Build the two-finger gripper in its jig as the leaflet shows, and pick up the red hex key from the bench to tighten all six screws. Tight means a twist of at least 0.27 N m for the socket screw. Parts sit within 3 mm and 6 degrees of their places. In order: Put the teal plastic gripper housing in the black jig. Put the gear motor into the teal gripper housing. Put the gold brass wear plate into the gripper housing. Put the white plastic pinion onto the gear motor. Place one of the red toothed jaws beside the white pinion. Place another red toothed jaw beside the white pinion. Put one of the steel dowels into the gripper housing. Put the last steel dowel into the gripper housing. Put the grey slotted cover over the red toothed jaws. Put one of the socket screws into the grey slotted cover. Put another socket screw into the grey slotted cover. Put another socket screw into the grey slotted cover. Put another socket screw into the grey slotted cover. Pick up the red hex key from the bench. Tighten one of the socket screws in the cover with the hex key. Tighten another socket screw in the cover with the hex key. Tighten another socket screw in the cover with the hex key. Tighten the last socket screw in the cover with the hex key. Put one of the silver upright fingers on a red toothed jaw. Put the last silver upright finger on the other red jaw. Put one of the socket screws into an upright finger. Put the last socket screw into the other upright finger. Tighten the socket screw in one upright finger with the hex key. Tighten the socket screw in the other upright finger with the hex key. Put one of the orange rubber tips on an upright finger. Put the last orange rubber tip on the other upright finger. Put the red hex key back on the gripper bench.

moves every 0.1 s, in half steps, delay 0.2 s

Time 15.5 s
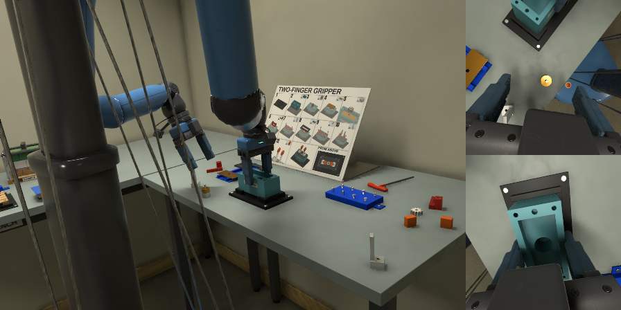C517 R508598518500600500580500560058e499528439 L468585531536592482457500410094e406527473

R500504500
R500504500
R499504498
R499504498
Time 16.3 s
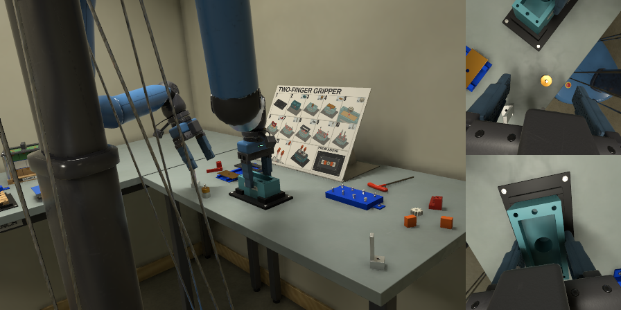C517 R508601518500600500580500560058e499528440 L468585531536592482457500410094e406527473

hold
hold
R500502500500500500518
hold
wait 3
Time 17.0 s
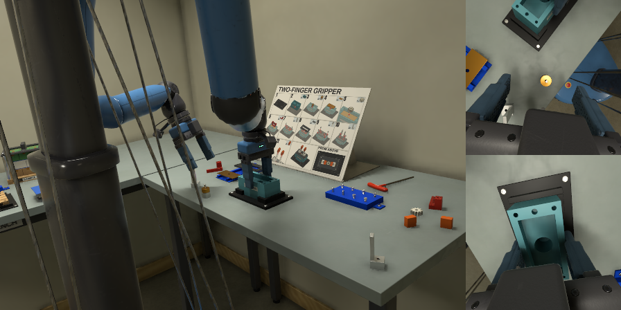C517 R508601518500600500580500560058e499528440 L468585531536592482457500410094e406527473

hold
hold
hold
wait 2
R502488499500500500504
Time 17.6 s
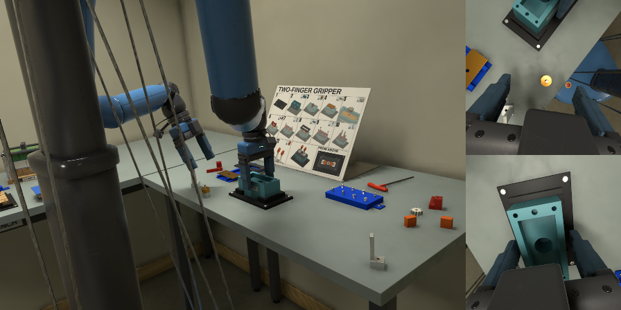C517 R508601518500600500580500560076e499528440 L468585531536592482457500410094e406527473

R500476497500500500511
R503464495
R508456491500498500515
R518452485505494503500
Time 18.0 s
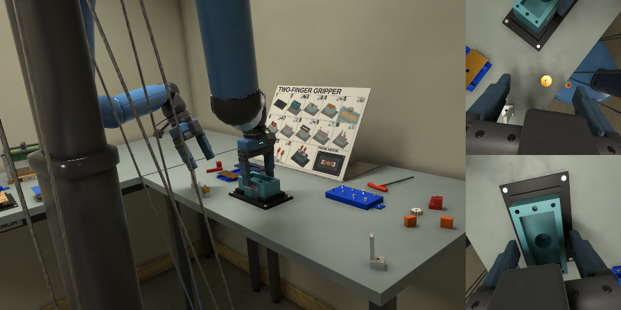C517 R508598518500600500580500560076e499528439 L468585531536592482457500410094e406527473

R529456476509488508506
R540466464512484511500
R545476457514482514500
R548484455516480516500
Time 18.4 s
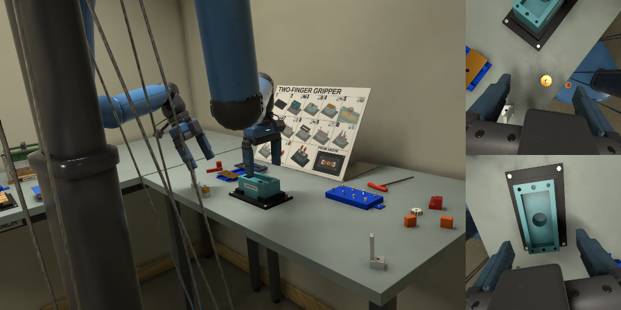C517 R513587513496600505576500565093e499529433 L468585531536591482457500410094e406527473

R548488455516480516500
R547492456514480517500
R544496459514480517500
R539498462513482515500
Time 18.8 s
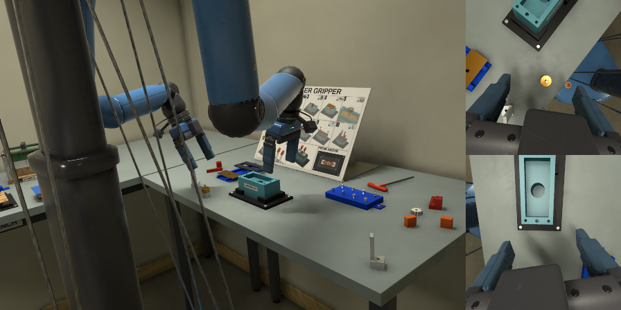C517 R525584502480597516564501577093e498530423 L468585531536591482457500410094e406527473

R532500466509486514500
R522500476508488509500
R516498484505492506500
R508498491503496503500
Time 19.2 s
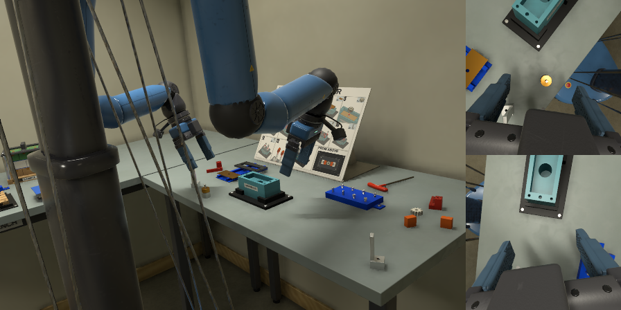C517 R532584495468593521555500583093e499530422 L468585531536592482457500410094e406527473

hold
R500500500
hold
L500500500500500500496
R500500500 L500502500501496502500
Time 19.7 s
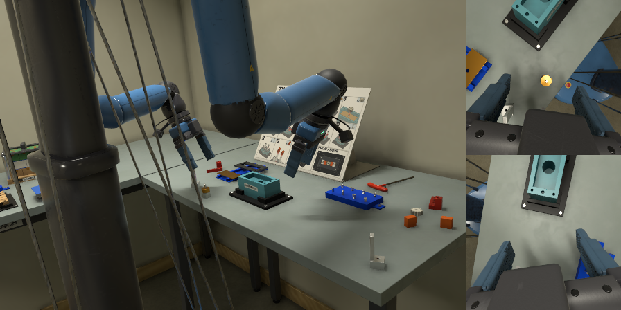C517 R533583494466591522552500585093e499530422 L468585531536592482457500410094e406527473

L500506497502492506486
L500510497502486512500
L500512497502482514485
L500516497503478516500
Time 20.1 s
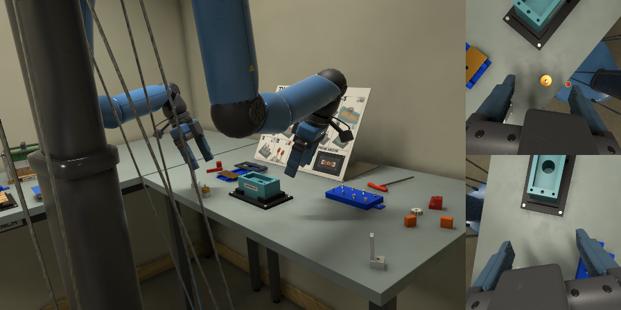C517 R533583494466592521553500585093e499530422 L468586531534593485461499408080e405527473

L499520496504474520487
L499520496505472522500
L501518494504472520486
L499518493504472520500
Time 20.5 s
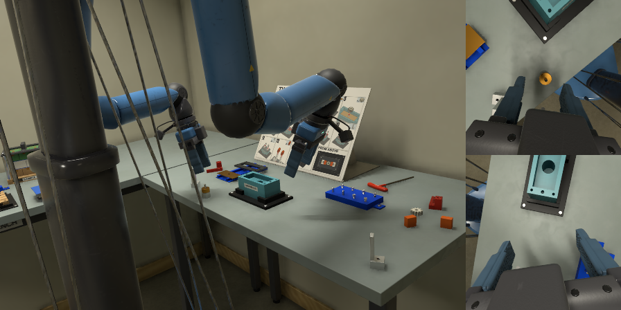C517 R533583494466592521553500585093e499530422 L468590530523597492478497402054e402527475

L498518494502472522486
L499520496502472522500
L499522496504474520500
L499524496502484512500
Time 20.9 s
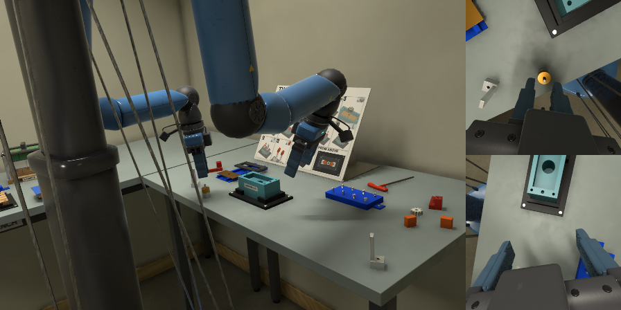C517 R533583494466592521553500585093e499530422 L468595529505600499503499400026e402528481

L497524497501494504497
L499522498
L500522500
L500516500
